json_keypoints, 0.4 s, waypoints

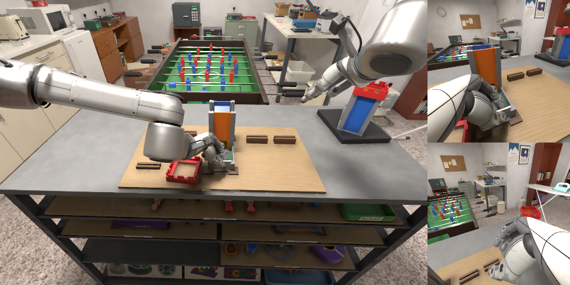R 632 -249 248, 38 43 -82, 73 -69 -3, 38, tips 14 24 134, 26 78 135, 7 78 135, -11 43 72. L 582 -23 50, 0 -53 -85, -100 7 -5, 2, tips 17 -44 134, 25 -63 134, 6 -62 132, -11 -43 71. Camera 141 -1 484, 78 0 -63, 0 -100 0
{"right": {"points": [586.5, -301.5, 346.3, 610.9, -229.5, 249.0, 653.1, -269.4, 247.5], "thumb": [14.1, 23.7, 134.3], "index": [25.7, 77.8, 135.3], "middle": [6.7, 78.1, 134.9], "ring": [-10.9, 43.4, 71.8]}, "left": {"points": [582.0, 40.2, 152.2, 570.8, -22.4, 49.9, 593.1, -24.0, 50.9], "thumb": [17.5, -44.1, 133.8], "index": [25.5, -63.2, 133.6], "middle": [6.4, -62.1, 132.1], "ring": [-10.9, -43.5, 71.2]}}

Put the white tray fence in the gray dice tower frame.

{"right": {"points": [586.6, -301.6, 346.2, 610.9, -229.6, 248.9, 653.2, -269.5, 247.4], "thumb": [14.5, 24.5, 134.3], "index": [25.2, 78.3, 135.4], "middle": [6.7, 78.7, 135.0], "ring": [-10.9, 43.4, 71.9]}, "left": {"points": [582.2, 40.0, 152.0, 555.1, -21.4, 48.9, 609.2, -25.4, 51.4], "thumb": [14.3, -25.3, 133.7], "index": [25.5, -79.1, 135.2], "middle": [6.4, -78.5, 134.7], "ring": [-10.9, -43.5, 71.3]}}
